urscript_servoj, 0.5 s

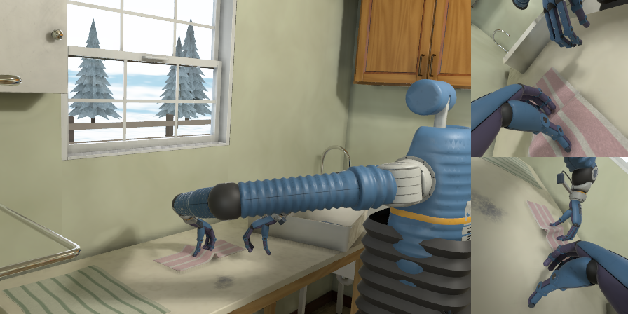R joints 72 12 -92 110 36 -80 75, 557 221 51, 0 0 -100, 90 44 0, 60, tips 15 4 143, 23 79 142, 6 79 142, -11 80 138. L joints 80 53 -97 81 123 -59 -75, 759 347 16, 0 0 -100, 0 100 0, 60, tips 15 -2 143, 23 -78 142, 6 -76 142, -10 -77 138. Torso joints 451. Camera -521 1585 703, 66 -73 -16, -73 -68 5
servoj([1.2639, 0.2082, -1.6045, 1.9161, 0.6272, -1.3936, 1.3126]) # right
rq_move(123) # right
set_thumb([0.015, 0.004, 0.143]) # right
set_index([0.023, 0.079, 0.142]) # right
set_middle([0.006, 0.079, 0.142]) # right
set_ring([-0.011, 0.080, 0.138]) # right
servoj([1.4034, 0.9164, -1.6998, 1.4187, 2.1488, -1.0372, -1.3130]) # left
rq_move(124) # left
set_thumb([0.015, -0.002, 0.143]) # left
set_index([0.023, -0.078, 0.142]) # left
set_middle([0.006, -0.076, 0.142]) # left
set_ring([-0.010, -0.077, 0.138]) # left
set_torso([0.451])

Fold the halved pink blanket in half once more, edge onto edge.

servoj([1.2641, 0.2072, -1.6044, 1.9153, 0.6276, -1.3939, 1.3123]) # right
servoj([1.4040, 0.9159, -1.7052, 1.4242, 2.1375, -1.0317, -1.3046]) # left
rq_move(172) # left
set_thumb([0.015, -0.019, 0.145]) # left
set_index([0.022, -0.062, 0.140]) # left
set_middle([0.006, -0.066, 0.141]) # left
set_ring([-0.010, -0.065, 0.138]) # left
